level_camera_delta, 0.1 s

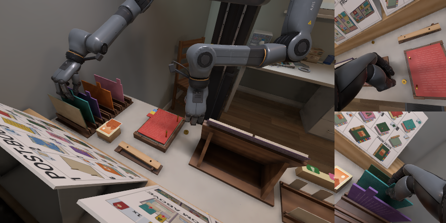R -358 367 509, -4 100 -6, -47 -7 -88, 0, tips 16 40 123, 24 54 124, 6 54 124, -13 41 58. L 113 372 436, 9 90 43, 0 -44 90, 10, tips 17 -33 124, 25 -60 124, 6 -61 125, -14 -61 121. Base. Camera 513, 5 64 77, 100 -8 0

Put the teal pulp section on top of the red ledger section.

R516476493500500500500t506534481i498480490m500483490r500500500 L500500500500500500501t500500500i500500500m500501499r500500500
